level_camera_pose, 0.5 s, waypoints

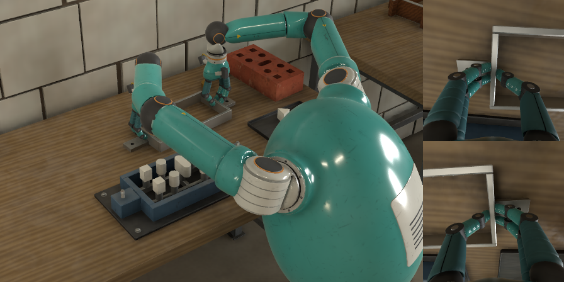R 36 1177 1885, 0 100 0, 76 0 65, 2, tips 0 -12 144, 12 8 146, -12 8 146. L -170 1177 1707, -7 99 7, 76 1 65, 2, tips 0 10 144, 12 -10 146, -12 -9 146. Base. Camera 2059, 1 58 82, 100 -2 0
R509794721500600500576500565002t500500500i500500500m500500500 L457794677493599507576501565002t500500500i500500500m500500500 B500500500

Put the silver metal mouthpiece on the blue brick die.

R509791721500600500576501565000t500530480i500475487m500476486 L458790677493599508576500565000t500469479i500525486m500525486
